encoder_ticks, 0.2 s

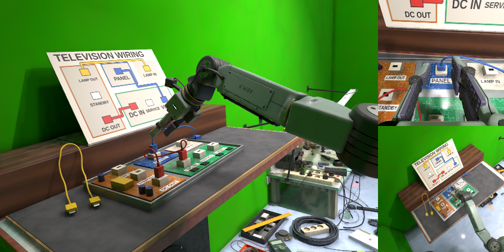R joints -65 92 72 86 108 60 -23, 932 217 122, 78 -1 -63, -1 -100 -1, 38. Torso joints 575. Base. Camera 395 819 308, 57 -79 -22, -82 -57 -8
1311,3094,2871,3023,3277,2731,1790,38,575,0,0,2048

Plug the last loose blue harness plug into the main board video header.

1310,3098,2867,3023,3272,2735,1792,38,575,0,0,2048
